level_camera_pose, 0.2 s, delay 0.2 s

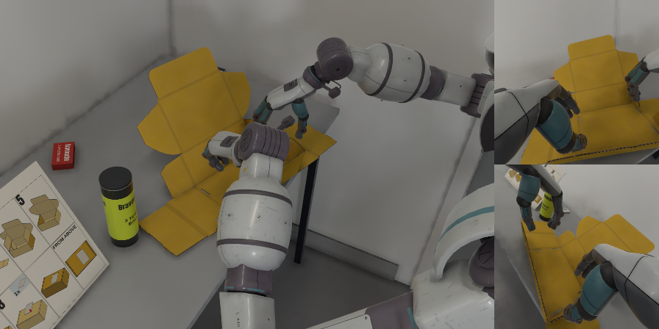R 130 871 1167, 0 100 0, -100 0 5, 72, tips 22 9 153, 29 99 154, 6 105 154. L 2 861 1000, 12 94 32, 84 8 -54, 48, tips 21 -22 153, 29 -90 154, 6 -91 154. Base. Camera 1810, 3 65 76, 100 -4 0
R532718542500600500400500505072t500500500i500500500m500500500 L501715500512594532584508446048t500500500i500500500m500500500 B500500500

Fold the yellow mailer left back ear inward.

R524722539500600500400500508059t500507500i500492500m500492500 L484719497520582554590506457045t500497500
